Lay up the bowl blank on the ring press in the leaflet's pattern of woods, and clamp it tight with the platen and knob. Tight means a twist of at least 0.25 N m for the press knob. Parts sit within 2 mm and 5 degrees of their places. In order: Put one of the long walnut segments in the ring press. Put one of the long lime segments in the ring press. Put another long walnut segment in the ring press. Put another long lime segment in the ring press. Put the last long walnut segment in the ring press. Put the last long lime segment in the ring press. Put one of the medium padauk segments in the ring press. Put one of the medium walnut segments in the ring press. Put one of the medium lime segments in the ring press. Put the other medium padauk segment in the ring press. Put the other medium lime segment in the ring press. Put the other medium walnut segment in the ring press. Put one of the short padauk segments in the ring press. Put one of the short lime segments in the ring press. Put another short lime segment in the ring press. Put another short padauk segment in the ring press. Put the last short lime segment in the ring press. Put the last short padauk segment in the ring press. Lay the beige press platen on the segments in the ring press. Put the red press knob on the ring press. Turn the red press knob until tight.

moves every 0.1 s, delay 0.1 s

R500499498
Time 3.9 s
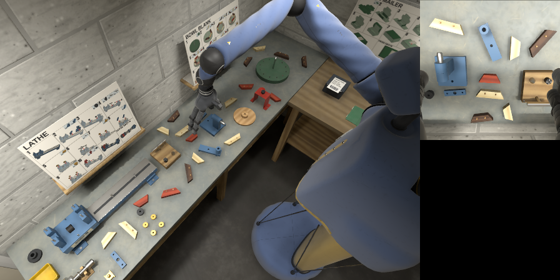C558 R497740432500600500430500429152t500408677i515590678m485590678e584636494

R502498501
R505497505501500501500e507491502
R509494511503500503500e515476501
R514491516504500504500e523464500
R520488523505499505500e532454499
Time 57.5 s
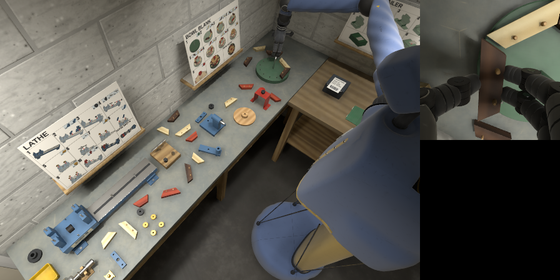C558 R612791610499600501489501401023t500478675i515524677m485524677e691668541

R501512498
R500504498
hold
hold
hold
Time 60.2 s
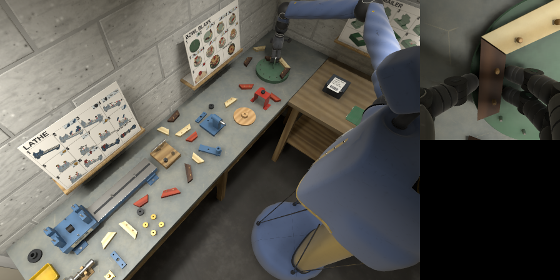C558 R612801609500600501490501401032t500473676i515528677m485528677e690673542

Ri500506501
hold
Rt500499500
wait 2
R501494499
R501488499
R500480498i500499500
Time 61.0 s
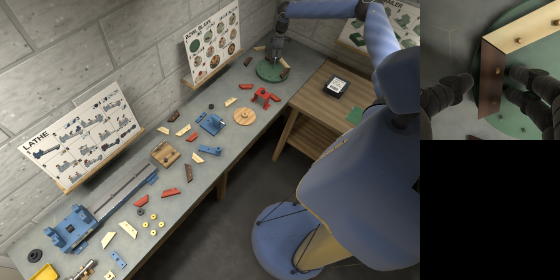C558 R612798609500600501490501401043t500467676i515534678m485531678e690672542

R499473498i500497500
R496466498
R492461498500498499500e490483499
R486457496500495499500e485480499
R480456492500494500500e484481498
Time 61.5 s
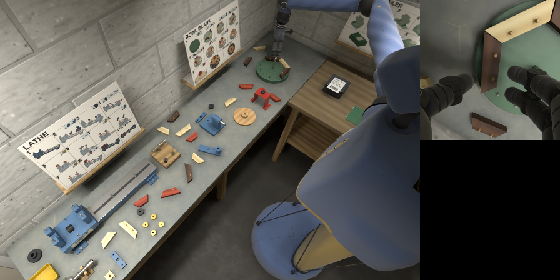C558 R608780609499600501494501400041t500467676i515532678m485531678e690663541

R478467476500493500500e490486498
R477480460500493499500t500499500m500501501e497491498
R478488452500494499500i500501500e500494499
R480491450499495500500e500497500
R480494450499495500500e498498500
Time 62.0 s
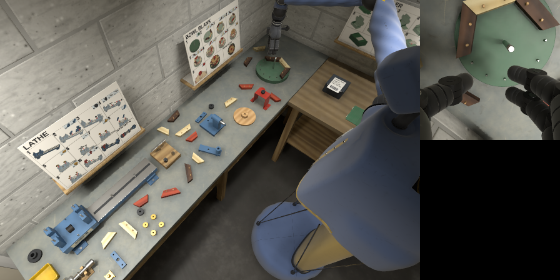C558 R597769589500600502505502400043t500467676i515532678m485532678e691656539

R477496451499495500500e493499500
R474497452499495500500e486499501
R470497453499495500500e481499501
R467498457499495500500e476499501
R465500458499494500500t500499500i500501500m500501500e471500501
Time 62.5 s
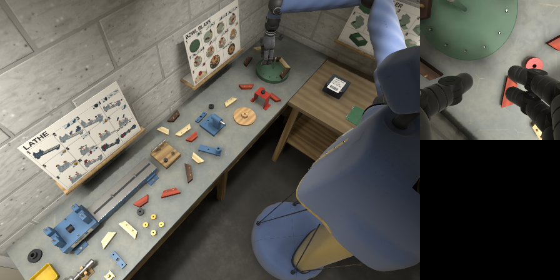C558 R584768566500600502514502401043t500466676i515532678m485532678e686654539

R464499459499494500500e470499501
R465499459499495500500e469499500
R465499459499495500500e468500499
R465500460499495500500e467501498
R465500460499494501500e466500497
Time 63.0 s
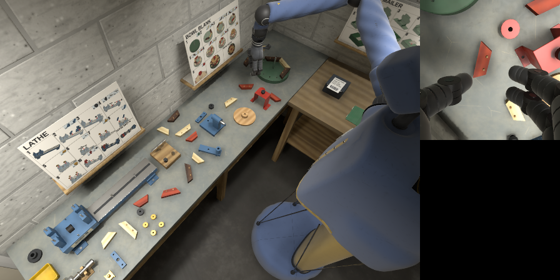C558 R562769542500600501525501403045t500466676i515533678m485533679e666652538

R463499459499494501500e464500496
R464498460500495500500e462500494
R464498460500495500500e461501493
R463498461500494501500e461498491
R463499461499494501500t500499500i500501500m500501500e457486485
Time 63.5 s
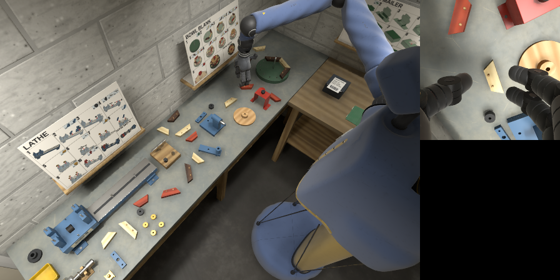C558 R542769521500600501535501406045t500466676i515533678m485533679e644650534

R464500461499495500500e456487483
R463499460500495500500e457496484
R462501461500495501500e459503485
R462501463500494501500
R462500463500494500500
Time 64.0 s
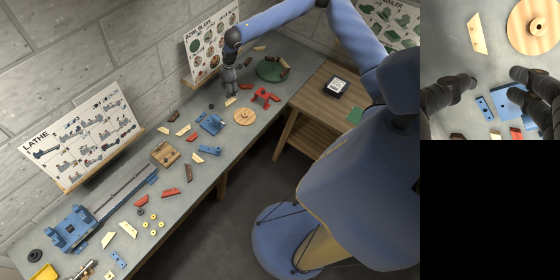C558 R521770500500600501545501411046t500465676i515534678m485534679e620646524

R460500463500495500500
R459501463500495501500e458505478
R460501464500494501500t500499500i500501500m500501500e460504476
R460501465500494501500e460506474
R459502465500495501500e459508472
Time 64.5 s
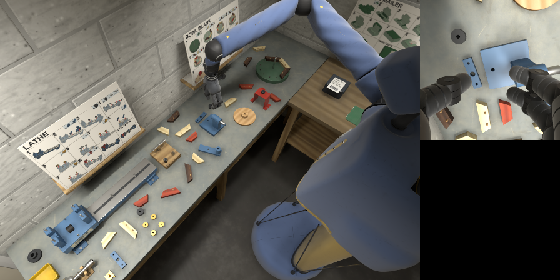C558 R501771483500600500553500415047t500464676i515534678m485534679e601647514

R458504467500495501500e459509470
R458506469500495501500
R456510472500495501500
R455513476500494501500
R459519481500494501500
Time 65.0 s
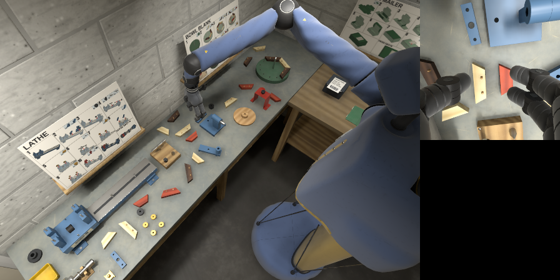C558 R475776465500600499562499422048t500464676i515535678m485535679e575654493

R467524485501495501500
R479527491501496501500
R488525496501497501500
R495519499
R498511499500499501500
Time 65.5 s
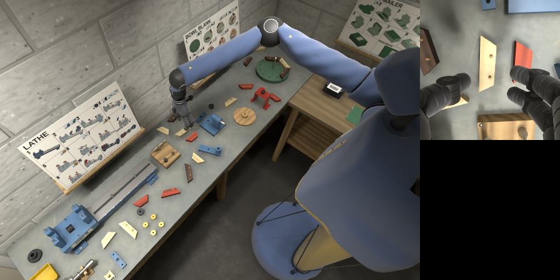C558 R464790461500600500567500426048t500464676i515535678m485535679e564665483

R499505499
hold
hold
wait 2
R501499499
Re498500497
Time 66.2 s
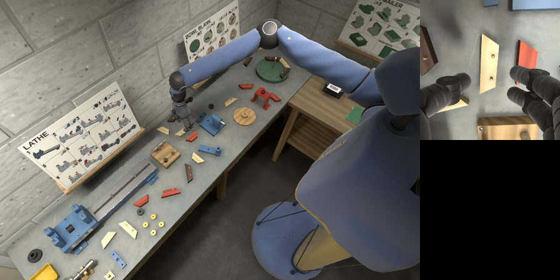C558 R463791461500600500568500427048t500464676i515535678m485535679e564666483

R501499499
hold
hold
R501503499t500501500i500499500
R501508499t500503500i500497500m500497500
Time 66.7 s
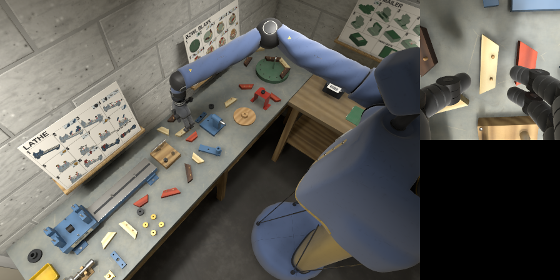C558 R464792461500600500568500427048t500464676i515535678m485535679e564665483

R500515499t500505499i500496499m500495499
R500519499t500503500i500497500m500497500
R500520499t500505499i500495499m500495499
R501519499t500499500i500500501m500499500
R501516499t500499500i500501500
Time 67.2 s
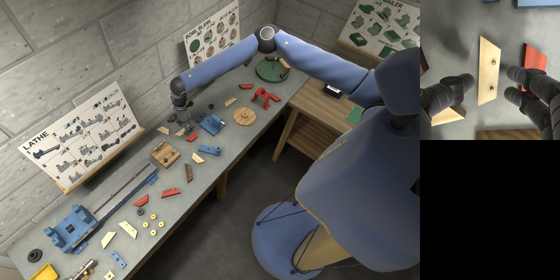C558 R463801461500600500568500427037t500469676i515530678m485529678e563671482

R501513499t500499501i500501500
R501511499
R500508499
R500503499
R500500499
